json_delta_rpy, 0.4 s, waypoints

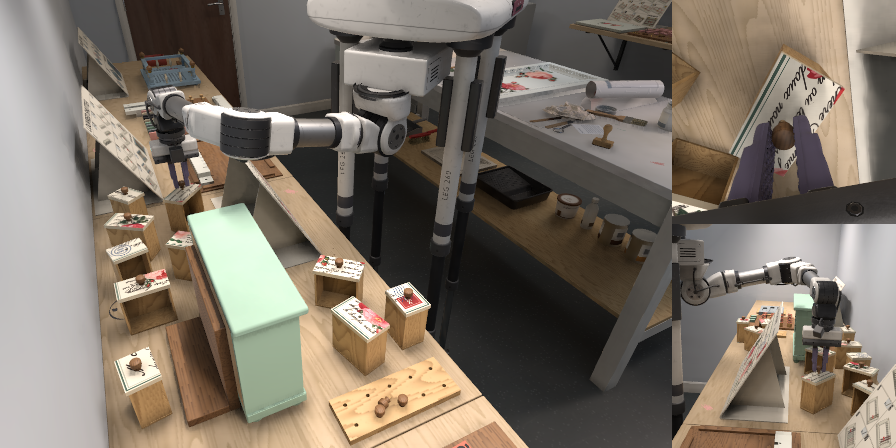R 445 -481 132, 1 0 -100, -82 58 -1, 16. Base. Camera 1205 406 718, -73 -40 -55, -48 88 0

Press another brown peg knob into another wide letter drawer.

{"arm": {"position": {"x": 0.8, "y": -1.5, "z": -3.9}, "grip": 0.00}}
